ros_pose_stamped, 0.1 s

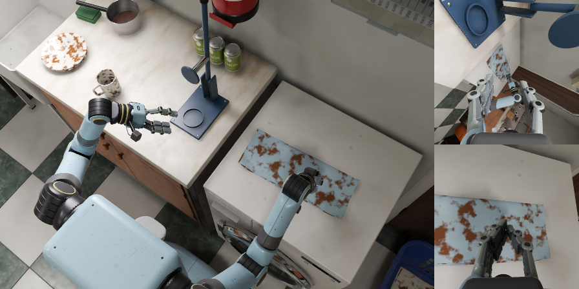R 623 -299 60, 60 -10 -80, 12 -97 20, 0. L 451 172 255, 58 -62 -53, 55 -19 82, 52. Camera 66 -386 1432, 31 30 -90, 58 -81 -7
right_pose: {position: {x: 0.6234, y: -0.2994, z: 0.0600}, orientation: {x: 0.944, y: 0.088, z: 0.308, w: 0.079}}
right_gripper: {position: 0.0000}
left_pose: {position: {x: 0.4515, y: 0.1718, z: 0.2553}, orientation: {x: 0.764, y: 0.428, z: 0.114, w: 0.470}}
left_gripper: {position: 0.0521}

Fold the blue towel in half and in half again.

right_pose: {position: {x: 0.6290, y: -0.3177, z: 0.0365}, orientation: {x: 0.943, y: 0.084, z: 0.311, w: 0.085}}
left_pose: {position: {x: 0.4517, y: 0.1717, z: 0.2551}, orientation: {x: 0.764, y: 0.428, z: 0.114, w: 0.469}}
